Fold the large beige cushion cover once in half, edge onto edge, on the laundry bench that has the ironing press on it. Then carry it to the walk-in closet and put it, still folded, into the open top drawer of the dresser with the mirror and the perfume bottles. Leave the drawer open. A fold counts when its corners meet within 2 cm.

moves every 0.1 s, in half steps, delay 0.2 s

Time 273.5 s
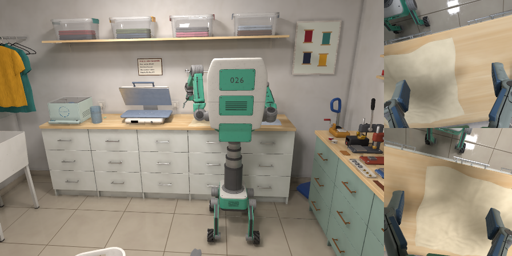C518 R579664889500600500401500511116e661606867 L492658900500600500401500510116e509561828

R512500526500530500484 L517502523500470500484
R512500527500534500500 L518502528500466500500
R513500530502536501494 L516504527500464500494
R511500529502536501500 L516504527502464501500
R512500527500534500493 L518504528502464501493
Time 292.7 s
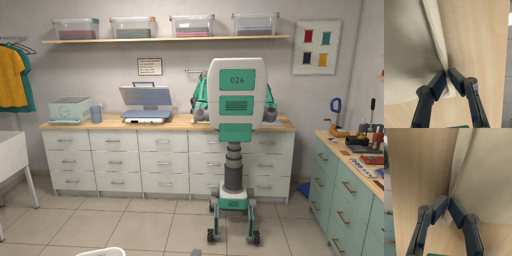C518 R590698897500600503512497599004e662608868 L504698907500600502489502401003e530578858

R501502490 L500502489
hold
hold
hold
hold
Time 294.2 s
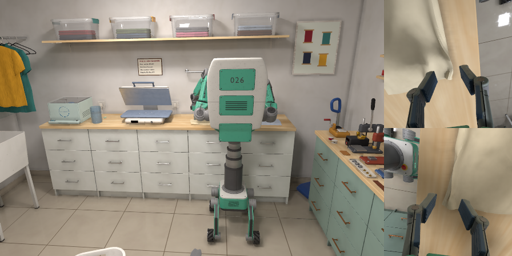C518 R589681894500600501512499599040e664600864 L505681903499600500489500401040e536571845

R496458522 L512456521
R498478512 L505478510e492500504
hold
hold
hold
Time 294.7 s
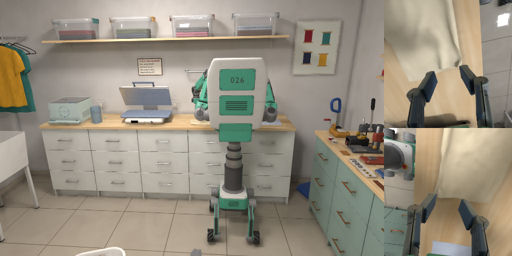C518 R588669901500600500512500599040e663598863 L507669909499600499489499401040e537570843

L499514491503500499480
L493534483503502499467
L485554476
L481568470500500500500
L482572468
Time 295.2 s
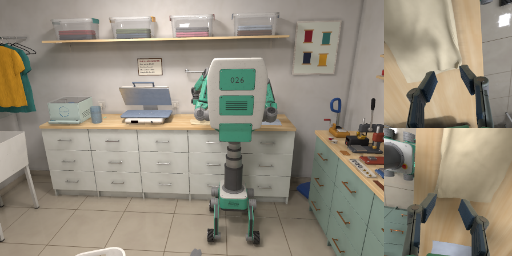C518 R588669900500600501512499599040e663598863 L506674907500600500488500401040e534570845

L481568470
L481558474
L486546480
L491532488
L495524496
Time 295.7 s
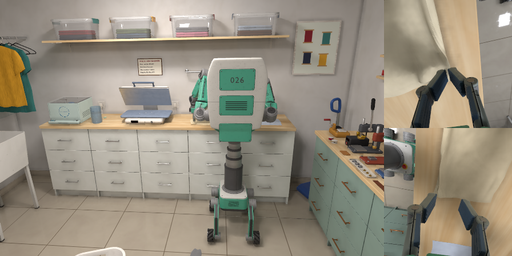C518 R588669900500600501512499599040e663598863 L500692901500600500489500401005e528573852

L499516502
L503510510
L503504516
L503500522
L502498530
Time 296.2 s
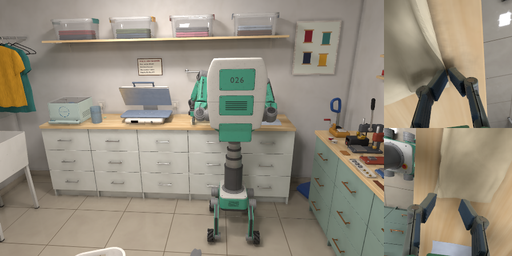C518 R588669900500600501512499599040e663598863 L499699901500600500489500401005e525576857

L503498539
L502498547
L502498554
L502496560
L501496562
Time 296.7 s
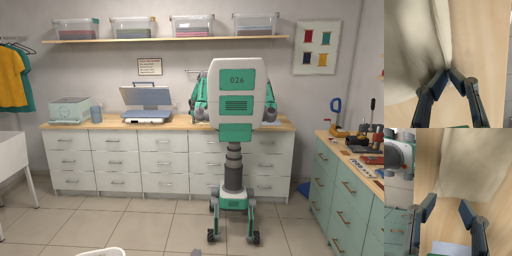C518 R588669900500600501512499599040e663598863 L499700912500600500489500401005e526582863

L501496562
L501496562
L502498560
L502498556
L502496549
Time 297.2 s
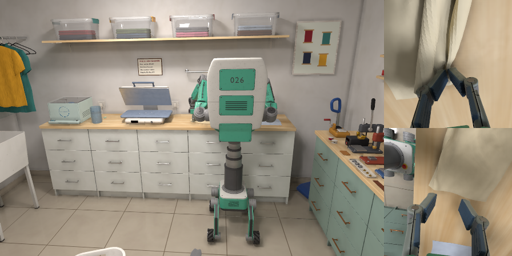C518 R588669900500600501512499599040e663598863 L499700930500600500489500401005e526590871

L502492541
L503484529
L502472513
L506452494
L512434477502500501515
